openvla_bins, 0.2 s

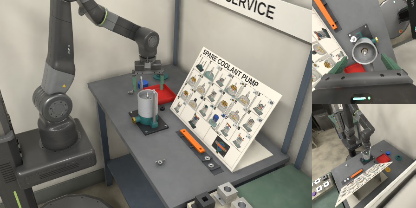R -34 -74 1363, 0 83 56, -100 5 -8, 104. Base. Camera 873, 0 -83 -55

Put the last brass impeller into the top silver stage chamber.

135 95 123 131 146 139 242 128 128 128
